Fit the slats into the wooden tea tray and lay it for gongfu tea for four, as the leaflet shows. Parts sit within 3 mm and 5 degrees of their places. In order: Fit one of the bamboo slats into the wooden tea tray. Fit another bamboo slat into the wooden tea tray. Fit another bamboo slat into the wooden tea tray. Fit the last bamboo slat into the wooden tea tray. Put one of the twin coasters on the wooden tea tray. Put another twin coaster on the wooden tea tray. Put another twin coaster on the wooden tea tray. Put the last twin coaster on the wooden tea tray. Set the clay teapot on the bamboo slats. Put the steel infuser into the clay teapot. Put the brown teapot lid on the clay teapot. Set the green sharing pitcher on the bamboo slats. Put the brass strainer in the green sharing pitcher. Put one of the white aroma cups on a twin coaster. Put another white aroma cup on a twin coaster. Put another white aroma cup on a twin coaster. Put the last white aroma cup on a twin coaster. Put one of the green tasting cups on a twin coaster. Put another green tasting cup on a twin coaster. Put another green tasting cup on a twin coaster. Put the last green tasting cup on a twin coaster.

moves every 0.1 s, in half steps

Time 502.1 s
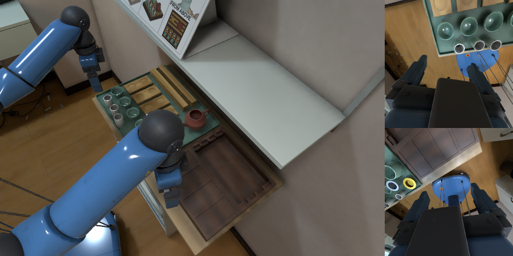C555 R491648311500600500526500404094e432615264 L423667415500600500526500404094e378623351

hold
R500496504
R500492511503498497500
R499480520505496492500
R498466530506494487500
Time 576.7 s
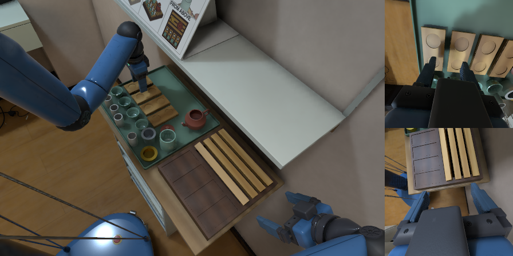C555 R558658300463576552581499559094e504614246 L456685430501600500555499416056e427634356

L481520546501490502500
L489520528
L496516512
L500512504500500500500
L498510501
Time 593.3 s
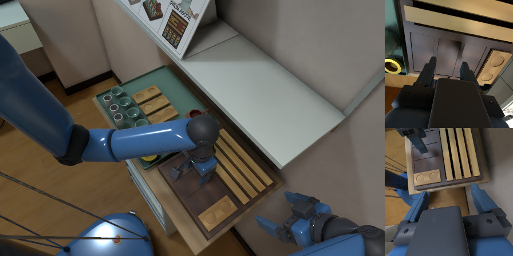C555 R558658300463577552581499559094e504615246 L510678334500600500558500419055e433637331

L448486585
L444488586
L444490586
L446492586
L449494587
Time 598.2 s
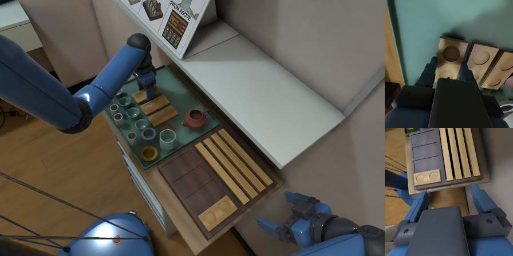C555 R558658300463577552581499559094e504615246 L463692424500600500559500419051e428635352

L497466491
L495460470
L498458448
L510464435502500499500
L522474426
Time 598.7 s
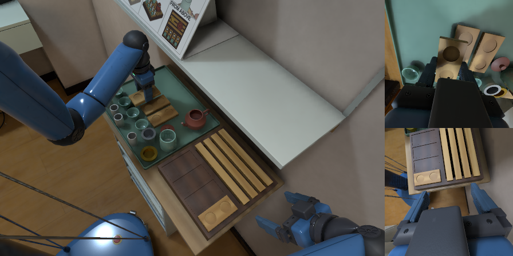C555 R558658300463577552581499559094e504615246 L464682411500600501559501419051e425637344

L527480424501502497500
L533480426500502496500
L534480426500500496500
L534478424
L534482424500500496500
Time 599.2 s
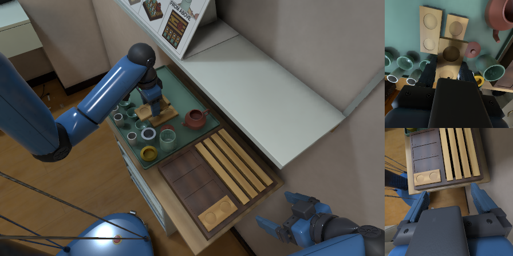C555 R558658300463577552581500559094e504615246 L473676390503600503559500419051e419638333

L534490426
L539498426
L543502427499500498500
L547502430
L548500429
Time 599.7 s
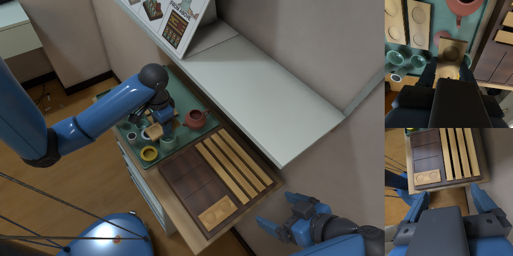C555 R558658300463577552581499559094e504615246 L485676370504600503559500419051e415638330

L548500427
L545502426
L548504427
L548504427498500501500
L548506427496500501500
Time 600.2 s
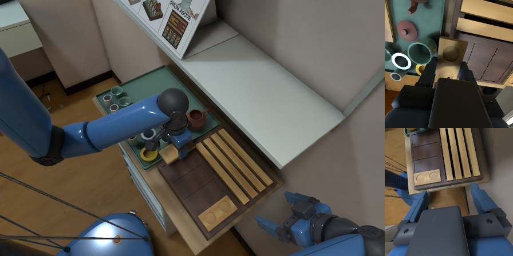C555 R558658300463577552581499559094e503615246 L498676350504600503559500419051e419638332

L546510428
L546510428496500501500
L548510427
L546512428496500501500
L544514428497502503500
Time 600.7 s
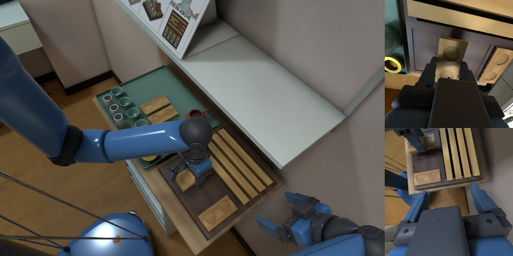C555 R558658300463577552581499559094e503615246 L510680330502600501559499419051e429637331

L542512434
L536508442498500501500
L526510461
L513512478
L505512492498500501500
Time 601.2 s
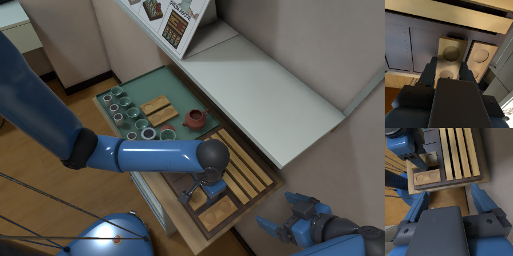C555 R558658300463577552581499559094e504615246 L517683318501600500558499419051e438636329

L503512497
L501512497
L499510498
hold
hold
hold
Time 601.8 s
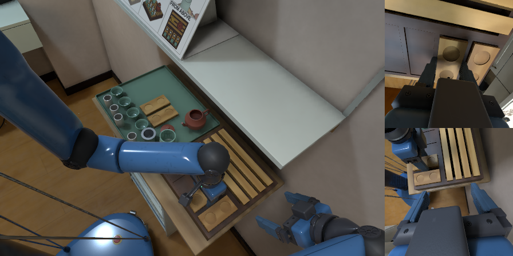C555 R558658300463577552581499559094e504615246 L518686318500600499558499419051e438636329

L500500500
L503502501
L503504501
L501504502
hold
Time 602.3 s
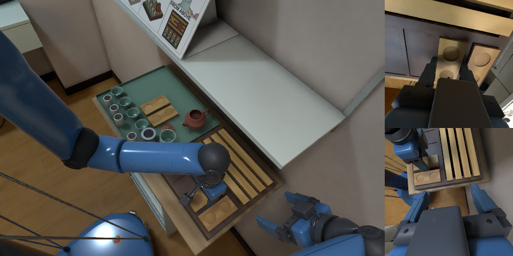C555 R558658300463577552581499559094e504615246 L518687318500600499558499419051e439635329

hold
L500500500500500500514
L500500500500500500504
hold
hold
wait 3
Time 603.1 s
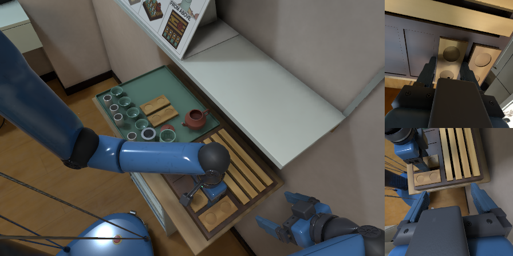C555 R558658300463577552581499559094e503615246 L518687318500600499558499419055e439635329

hold
L500490500
L499482503
L494478507
L487476516
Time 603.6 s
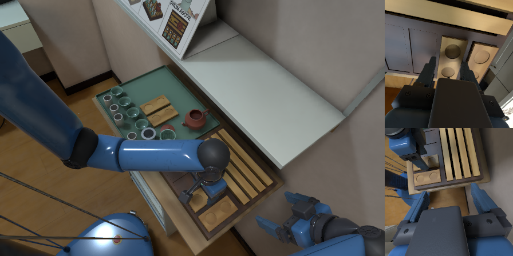C555 R558658300463577552581499559094e504615246 L517683319500600499558499419055e438636329

L474476535
L462480554
L451484569
L442486579
L441488583503498501500
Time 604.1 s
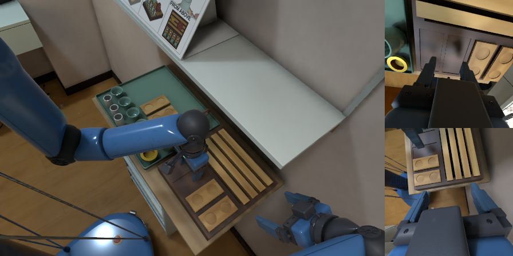C555 R558658300463577552581499559094e504615246 L505678337501600499558499419055e428637332

L443488587
L445490593
L446492597
L450492595
L451492593
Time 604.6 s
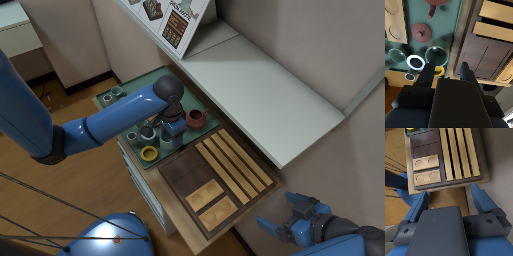C555 R558658300463577552581499559094e504615246 L490675362501600499559499419055e419638332

L449496593
L450502595
L460510600
L471520602
L475528601
